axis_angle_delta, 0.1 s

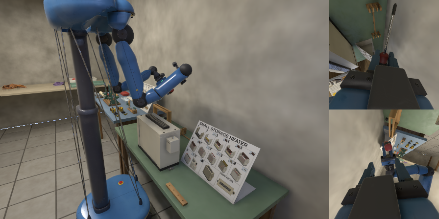R 468 -154 494, 28 83 -47, -86 0 -50, 60. L 512 3 386, 39 -54 -74, 86 -7 51, 26. Base. Camera -234 -1171 708, 49 81 -32, 86 -51 0

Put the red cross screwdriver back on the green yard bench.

right position: 0.0 0.0 0.0; rotation: 0.30 -0.91 -0.30 0.1
left position: -1.2 1.6 -4.7; rotation: 0.77 -0.15 -0.62 9.7; gripper: 0.0
base: 0.0 0.0 0.0
